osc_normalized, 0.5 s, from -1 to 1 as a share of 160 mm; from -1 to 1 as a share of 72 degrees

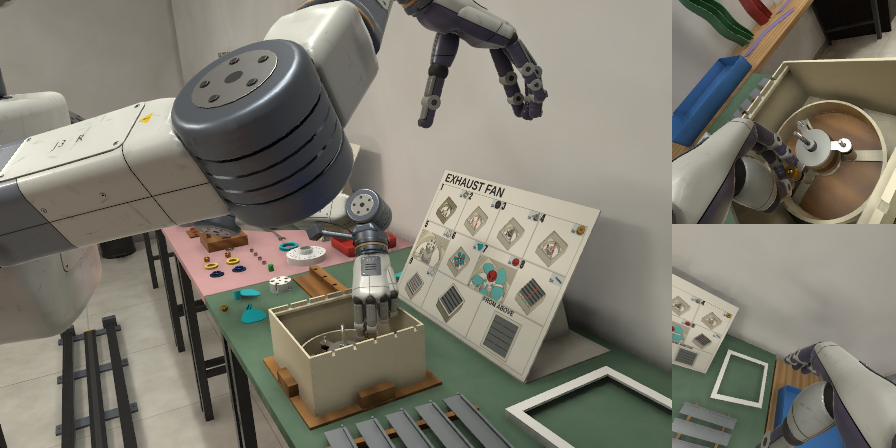R 623 -123 1260, 0 0 -100, 100 0 0, 96, tips 15 -12 123, 21 106 124, 4 106 125, -13 107 122, -28 104 102. L 529 131 862, 0 -5 -100, 23 97 -5, 3, tips 10 -35 122, 25 -58 126, 6 -49 123, -11 -43 56, -22 -42 51. Base. Camera 353 -762 1346, 14 95 -29, 98 -17 -8

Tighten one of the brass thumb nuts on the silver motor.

[0.000, 0.000, 0.000, 0.000, 0.000, 0.000, -1.00, 0.000, 0.000, 0.000, 0.000, 0.000, 0.000, 0.000, 0.000, 0.000, 0.000, 0.000, 0.000, 0.000, 0.000, 0.000, 0.000, 0.000, 0.000, 0.000, 0.000, 0.000, 0.75, -0.006, 0.134, 0.044, 0.027, -0.130, 0.044, 0.000, -0.030, 0.003, 0.000, 0.000, 0.000, 0.000, 0.000, 0.000, 0.000, 0.000, 0.000]
